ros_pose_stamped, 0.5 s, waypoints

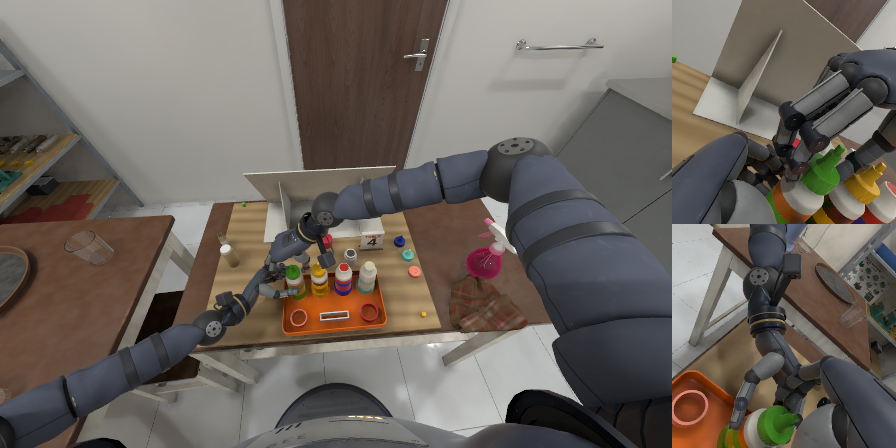R 442 79 142, 0 0 -100, -6 100 0, 47, tips 15 16 125, 24 78 125, 6 78 125, -10 40 66, -21 40 59. L 443 82 87, 11 -93 -35, -99 -12 0, 38, tips 15 -17 124, 21 -71 126, 4 -71 125, -12 -69 122, -28 -88 110. Base. Camera 127 -7 700, 63 -6 -77, -9 -100 0
right_pose: {position: {x: 0.4423, y: 0.0793, z: 0.1423}, orientation: {x: -0.031, y: 1.000, z: -0.002, w: 0.000}}
right_gripper: {position: 0.0470}
right_thumb: {thumb_x: 0.0152, thumb_y: 0.0158, thumb_z: 0.1246}
right_index: {index_x: 0.0238, index_y: 0.0780, index_z: 0.1255}
right_middle: {middle_x: 0.0064, middle_y: 0.0776, middle_z: 0.1252}
right_ring: {ring_x: -0.0102, ring_y: 0.0400, ring_z: 0.0663}
right_little: {little_x: -0.0212, little_y: 0.0395, little_z: 0.0595}
left_pose: {position: {x: 0.4431, y: 0.0817, z: 0.0874}, orientation: {x: 0.615, y: -0.546, z: 0.425, w: 0.378}}
left_gripper: {position: 0.0384}
left_thumb: {thumb_x: 0.0150, thumb_y: -0.0174, thumb_z: 0.1242}
left_index: {index_x: 0.0211, index_y: -0.0709, index_z: 0.1258}
left_middle: {middle_x: 0.0037, middle_y: -0.0707, middle_z: 0.1254}
left_ring: {ring_x: -0.0121, ring_y: -0.0690, ring_z: 0.1217}
left_little: {little_x: -0.0276, little_y: -0.0878, little_z: 0.1097}
base: {forward: 0.0000, left: 0.0000, turn_left: 0.000}

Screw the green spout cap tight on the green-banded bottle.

right_pose: {position: {x: 0.4413, y: 0.0781, z: 0.1424}, orientation: {x: -0.346, y: 0.938, z: -0.001, w: 0.001}}
right_gripper: {position: 0.0378}
right_thumb: {thumb_x: 0.0152, thumb_y: 0.0208, thumb_z: 0.1246}
right_index: {index_x: 0.0238, index_y: 0.0730, index_z: 0.1255}
right_middle: {middle_x: 0.0064, middle_y: 0.0726, middle_z: 0.1252}
right_ring: {ring_x: -0.0103, ring_y: 0.0399, ring_z: 0.0662}
right_little: {little_x: -0.0209, little_y: 0.0395, little_z: 0.0595}
left_pose: {position: {x: 0.4427, y: 0.0817, z: 0.0873}, orientation: {x: 0.616, y: -0.545, z: 0.424, w: 0.379}}
left_gripper: {position: 0.0234}
left_thumb: {thumb_x: 0.0168, thumb_y: -0.0464, thumb_z: 0.1164}
left_index: {index_x: 0.0208, index_y: -0.0541, index_z: 0.1205}
left_middle: {middle_x: 0.0045, middle_y: -0.0601, middle_z: 0.1223}
left_ring: {ring_x: -0.0114, ring_y: -0.0657, ring_z: 0.1213}
left_little: {little_x: -0.0277, little_y: -0.0889, little_z: 0.1096}
base: {forward: -0.0002, left: 0.0000, turn_left: 0.000}
